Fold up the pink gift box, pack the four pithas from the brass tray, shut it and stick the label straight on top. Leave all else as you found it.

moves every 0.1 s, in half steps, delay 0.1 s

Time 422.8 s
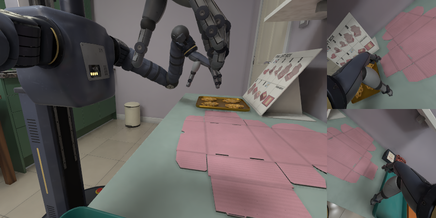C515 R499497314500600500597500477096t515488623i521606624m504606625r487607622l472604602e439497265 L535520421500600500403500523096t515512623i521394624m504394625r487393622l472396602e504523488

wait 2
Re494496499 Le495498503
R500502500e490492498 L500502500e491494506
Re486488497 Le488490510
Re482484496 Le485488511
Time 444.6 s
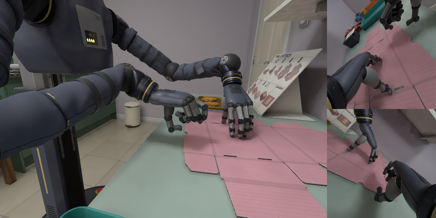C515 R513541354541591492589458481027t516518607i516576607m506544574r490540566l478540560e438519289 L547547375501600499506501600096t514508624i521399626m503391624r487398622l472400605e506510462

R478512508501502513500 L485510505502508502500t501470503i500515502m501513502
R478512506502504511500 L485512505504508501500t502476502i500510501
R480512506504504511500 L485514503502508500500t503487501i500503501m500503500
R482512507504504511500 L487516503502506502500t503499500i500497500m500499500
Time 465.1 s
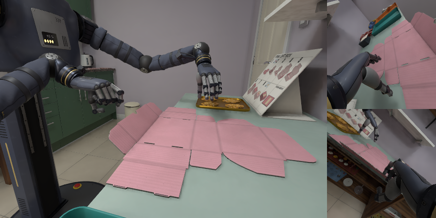C515 R453536377539592495591460487027t516518607i516576608m506544574r490540566l478540560e395529308 L534529408502599484494516599096t515513623i521395624m504394626r487393622l472399604e470501482

hold
hold
Lt505497501i501497499m500499500
Lt532478502i502489495m500491499r500497499l499496498
Lt556448490i504475486m500481495r499489496l498497498
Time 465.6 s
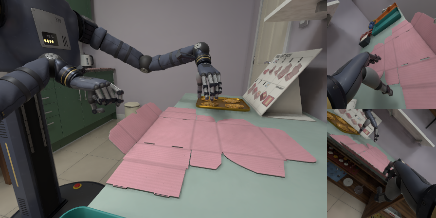C515 R452536377539592495591460487027t516518607i516576608m506544574r490540566l478540560e395529308 L534529408502599484494516599096t518511624i521393624m504393626r487393622l472399604e470501482

Lt554421470i505469478m501468487r497473486l494489493
Lt518411454i504470475m501464480r496471481l491485488
Lt485431460i502485485m501477485r496476481l491485487
Lm500489491l494491491
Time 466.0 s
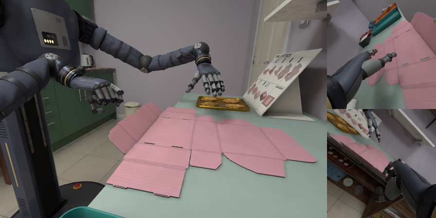C515 R452536377539592495591460487027t516518607i516576608m506544574r490540566l478540560e395529308 L533529408502599484494516599049t577422590i526360601m504355610r484364606l465386595e470501482

Lt486486492i500499498m500495495r499494494l497495494
Lt494496498m500496496l499497496
Rt504502501i500503501m500500501 Ll499498497
Rt526514503i500518507m500499515r500499504l500499501 Lt498499499
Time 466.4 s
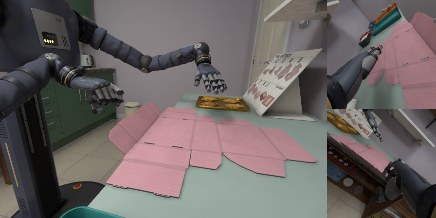C515 R452536377539592495591460487027t516518607i516576608m506544574r490540566l478540560e395529308 L534529408502599484494516598030t557397575i526357597m505347603r482355598l461381590e470501482

Rt546534497i503544504m498529546r498509534l500498513
Rt548553483i505553495m497581544r494551553l493520539
Rt526563470i508541487m499602514r493595532l483564537
Rt497556469i508521488m501577486r493589502l480581512
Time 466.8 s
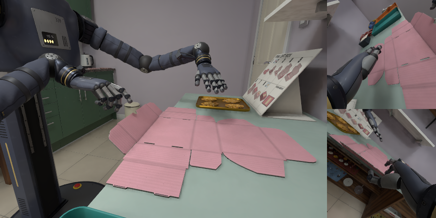C515 R452536377539592495591461487038t569557601i519627610m503594627r486565615l477546589e395529308 L533529408502599484494516599030t555396575i526357597m505347602r482355598l461380589e470501482

Rt485535480i506511491r499552482l484561488
Rt486515492i503507493m500510491r501514490l497523487
Rt492504500m500507493r501509491l502507494
R500504500t496502499r500507493l502505495 L503502505
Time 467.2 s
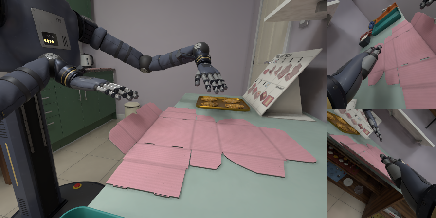C515 R452536377539592495591460487028t559602575i526642599m504649606r483638604l459618590e395529308 L533529408502599484494516599030t555396574i526357597m505347602r482355598l461380589e470501482

R502508498i500499500e503496495 L507504514500498498500
R504514499498500498500i500499500l500500499 L514510523499496496500e497498516
R509522498i501503496l500499500 L521516529497496493500
R509526498500502498500l500499501 L524518533497498493500
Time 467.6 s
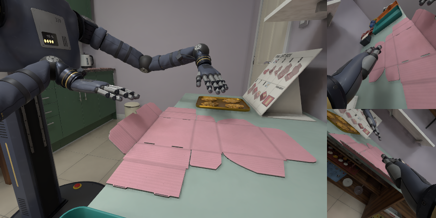C515 R453538377540591494591460487027t556604574i526638603m504653602r483645598l461620588e395529307 L536531411504599483493517598030t555396574i526357597m505347602r482355598l461380589e470501483

R509526496500502498500l499503496 L525518536499498494500
R511524498l499504495 L525518538499496494500
R511524498498500498500 L523522537499496494500
R511524498 L523522535498496491500
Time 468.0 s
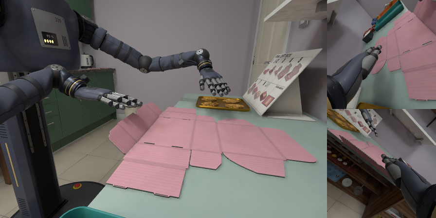C515 R456544376541591494590459486028t556604574i527641601m504653602r483645597l461620589e393528306 L542535419509598482491519598030t555396574i526357597m505347602r482355598l461380589e469501486

R509524498501502496500 L526522534498496491500
R507524495 L524522533499496494500
R505526497e499498496 L524520533499496494500
R502526498i500499500 L524520533497496493500
